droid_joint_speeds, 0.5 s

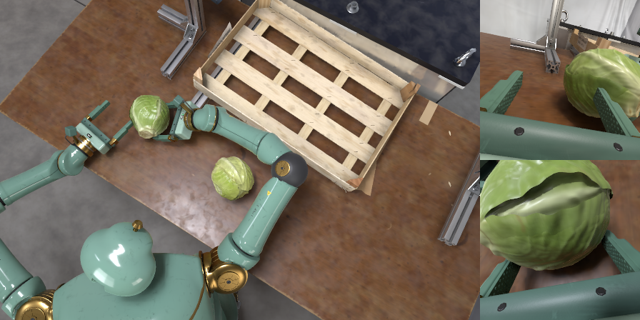R joints -21 134 41 102 -15 27 -75, 698 -139 792, 36 76 -54, 89 -45 -3, 105. L joints 132 35 -112 103 -43 -24 -28, 735 -10 832, 59 -81 -1, -81 -59 0, 95. Torso joints 6. Camera 192 -272 1912, 28 -7 -96, -23 -97 0

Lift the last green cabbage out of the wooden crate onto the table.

[-0.08, -0.01, 0.02, 0.00, 0.00, -0.04, -0.04, 0.08, -0.08, 0.00, 0.02, -0.03, -0.07, -0.01, 0.01, 0.13, -0.001]
